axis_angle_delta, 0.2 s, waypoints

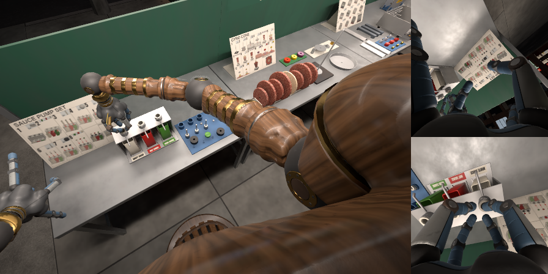R 753 95 1021, 0 0 -100, 87 50 0, 27, tips 0 -23 179, 23 0 178, 0 23 179, -23 0 179. L 570 441 1081, 75 2 -66, -3 100 0, 57, tips 0 39 179, 146 0 158, 0 -38 179, -145 0 158. Base. Camera 97 -27 1773, 45 -25 -86, -48 -88 0

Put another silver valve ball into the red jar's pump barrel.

right position: -0.7 -4.6 0.5; rotation: -0.02 0.03 1.00 2.0; gripper: 3.1; thumb: 0.0 -0.2 0.0; index: 0.3 0.0 0.1; middle: 0.0 0.3 0.1; ring: -0.3 0.0 0.0
left position: 0.0 -0.1 0.0; gripper: 5.8; thumb: 0.0 0.0 0.0; index: 0.0 0.0 0.0; middle: 0.0 0.0 0.0; ring: -0.1 0.0 0.0
base: 0.0 0.0 0.0
